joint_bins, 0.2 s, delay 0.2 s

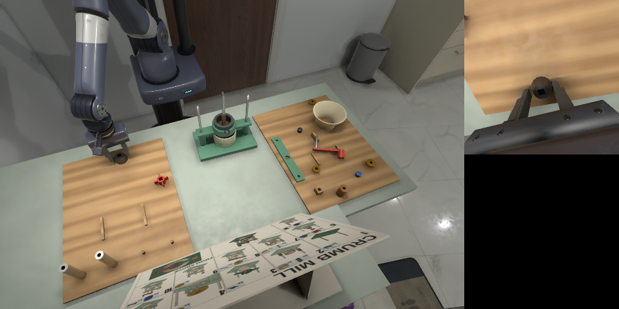R joints 31 40 92 0 47 -35, 437 -228 874, 0 0 -100, 7 -100 0, 44. Torso joints 495. Base. Camera 1039 -62 1582, -53 22 -82, 38 93 0

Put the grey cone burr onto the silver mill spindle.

128 128 128 128 128 128 88 128 128 128 128
